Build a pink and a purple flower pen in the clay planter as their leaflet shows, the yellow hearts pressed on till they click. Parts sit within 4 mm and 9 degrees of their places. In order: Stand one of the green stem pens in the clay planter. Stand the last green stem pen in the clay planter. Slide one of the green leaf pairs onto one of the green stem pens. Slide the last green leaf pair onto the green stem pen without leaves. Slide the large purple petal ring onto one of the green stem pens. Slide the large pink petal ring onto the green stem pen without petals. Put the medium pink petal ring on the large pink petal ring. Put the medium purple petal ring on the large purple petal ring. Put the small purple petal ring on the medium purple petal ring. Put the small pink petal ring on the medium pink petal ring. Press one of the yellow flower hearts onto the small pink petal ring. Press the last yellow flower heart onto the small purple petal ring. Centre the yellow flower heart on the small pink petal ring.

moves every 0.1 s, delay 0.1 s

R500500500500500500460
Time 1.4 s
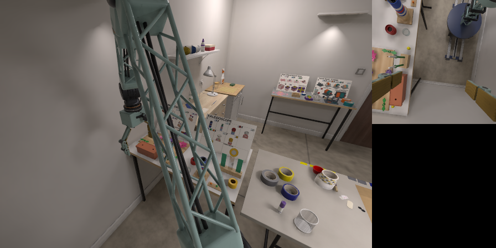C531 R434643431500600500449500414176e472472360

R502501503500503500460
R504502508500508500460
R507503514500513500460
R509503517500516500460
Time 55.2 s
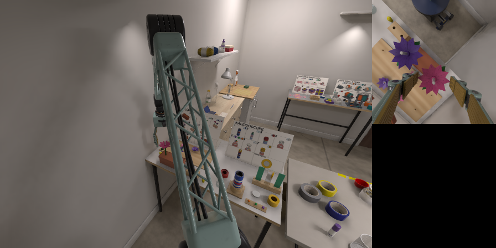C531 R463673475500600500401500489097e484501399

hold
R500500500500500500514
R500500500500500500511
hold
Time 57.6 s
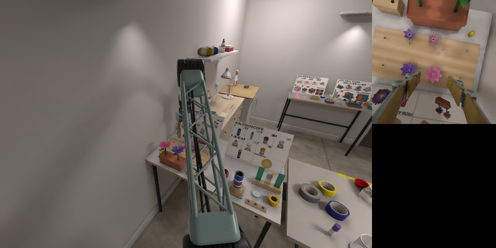C531 R499693520500600498413501550084e506538425

R501510500
R500504500501501500500
hold
hold
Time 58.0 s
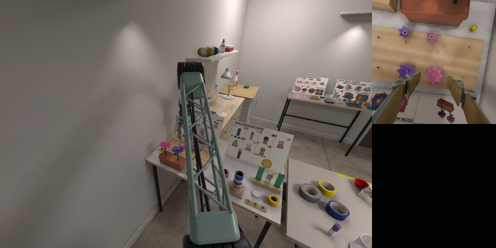C531 R499697520500600500415500553084e506541427

R500506500
R500513500500499500500
R500522501
R500527501500499500500
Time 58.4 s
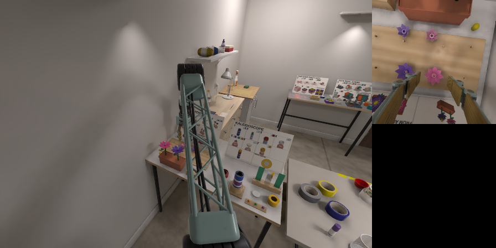C531 R499701520500600500415500552084e506542428

R500523500501499500500
R500514500
R500505500
hold
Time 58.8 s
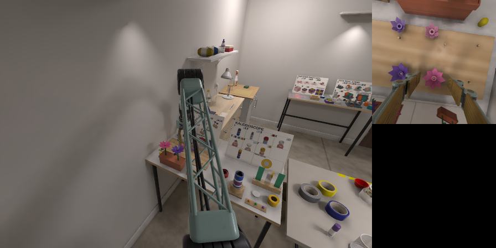C531 R499709521500600500414500552084e506549430

hold
R500499499500500500474
hold
R500500500
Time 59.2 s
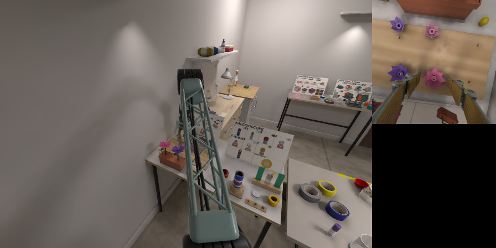C531 R499709520500600500414500552084e506549430

hold
hold
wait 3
R500494500
R499486499
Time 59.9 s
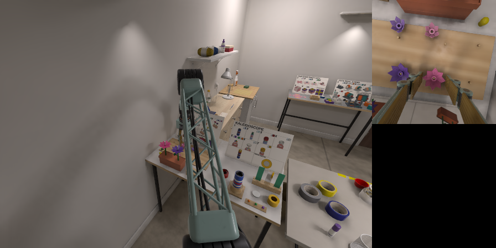C531 R499709521500600500414500552070e506549430

R494476493
R488470486
R482465479
R478462475
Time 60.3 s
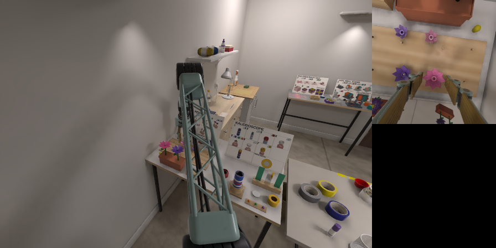C531 R497700517500600501414499552070e504540426

R476462472498499500500
R475462472
R474464472497499500500
R475464471
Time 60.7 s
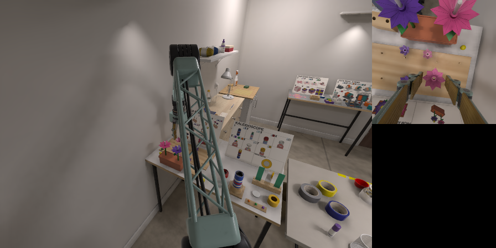C531 R486684506500600503414499551070e498521416

R475464471
R475464471498499500500
R475466472
R477469475
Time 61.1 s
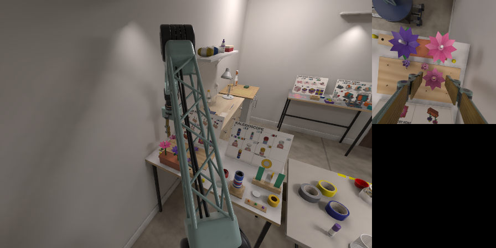C531 R475668493500600502414499550070e492505404

R483477482
R490486488
R496494495
hold
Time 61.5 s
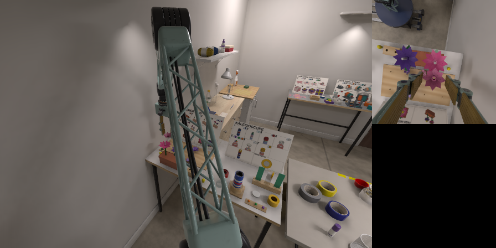C531 R468657485501600501413500550070e489496396

hold
hold
R497500494
R493501488
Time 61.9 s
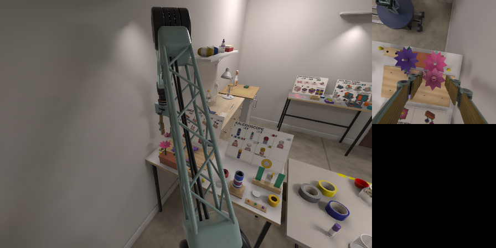C531 R468657484500600500413500550070e489497396

R491502482
R490503480
R492504485
R496505492
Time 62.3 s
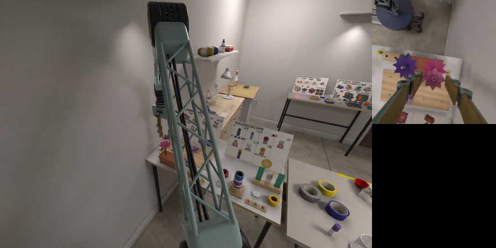C531 R464658477500600501413500550070e486494392

R499508497
R499510499
R500514500
R500518500
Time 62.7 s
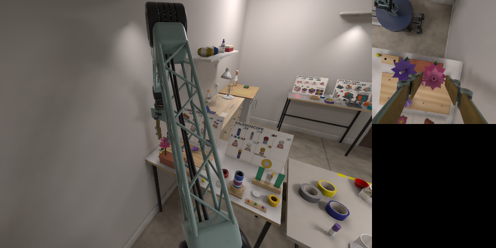C531 R463661475500600500413500550070e485495393

R500517500
R500512500
hold
hold
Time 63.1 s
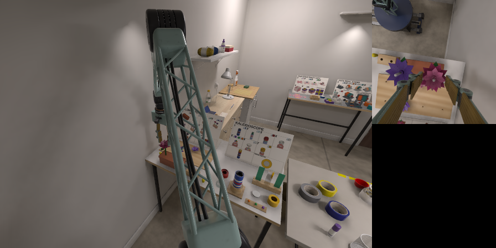C531 R463668475500600500413500550070e484498396

hold
R500500500500500500514
R500500500500500500512
hold
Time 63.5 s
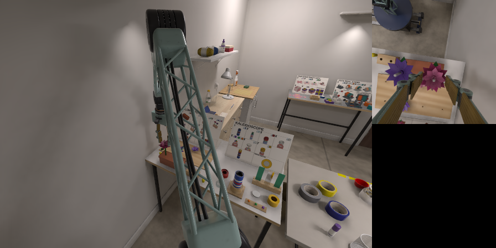C531 R463668475500600500413500550071e484498396

hold
R500499500
R500494500
R501488501
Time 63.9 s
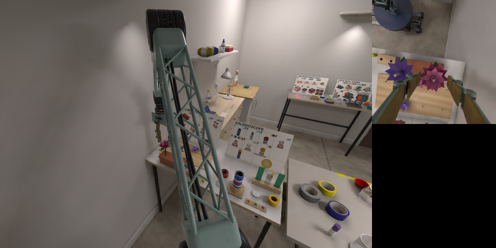C531 R463668475500600500413500550082e485498396

R505485503
R512488507500500500505
R524495513
R536500519
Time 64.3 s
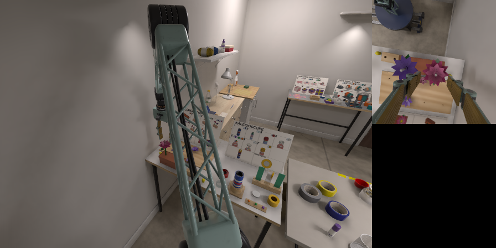C531 R467662477500600501413500550082e487495394

R543505523
R544508525500501500497
R544510525
R544510524
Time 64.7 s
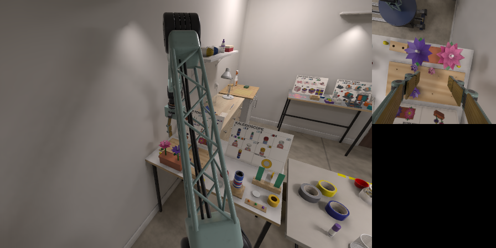C531 R485664487499600500414500550085e497500400

R544513523
R543515523
R541520523
R539524522501501499500
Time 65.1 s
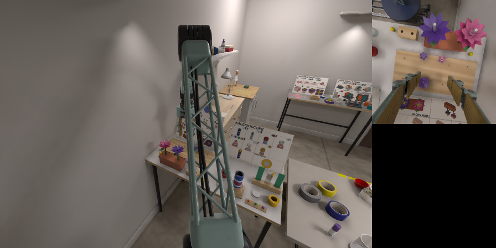C531 R504670498499600499414500551084e508508408

R535532519
R530537516
R521541512
R514541508
